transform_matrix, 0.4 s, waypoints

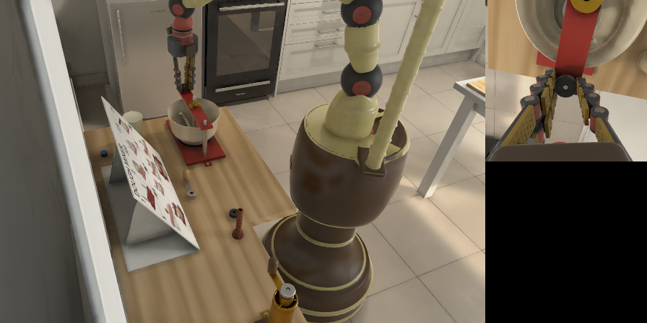R 616 -63 168, 0 -1 -100, 72 69 -1, 27. Base. Camera 344 1164 912, 3 -75 -66, -99 -10 7
matrix: -0.692 0.722 -0.002 0.616 0.722 0.692 -0.006 -0.063 -0.003 -0.006 -1.000 0.168; gripper: 0.027
base: 0.000 0.000 0.000

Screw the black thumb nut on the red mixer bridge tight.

matrix: 0.218 0.976 -0.006 0.615 0.976 -0.218 -0.007 -0.063 -0.008 -0.004 -1.000 0.167; gripper: 0.000
